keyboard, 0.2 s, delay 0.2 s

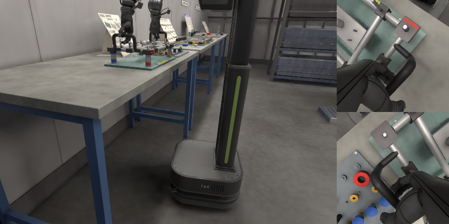R -64 71 1506, 10 49 87, -18 87 -47, 32, tips 12 17 104, 20 61 105, 5 61 105, -8 34 54, -18 33 48. L -216 76 1052, -40 69 -60, -21 -71 -68, 32, tips 12 -17 104, 20 -61 106, 5 -61 105, -8 -34 54, -18 -33 49. Base. Camera 1071, 1 39 92, 100 -3 0

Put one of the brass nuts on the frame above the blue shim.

R> a2 r11 s18 little 0 0 1 L> d8 r15 w12 x1
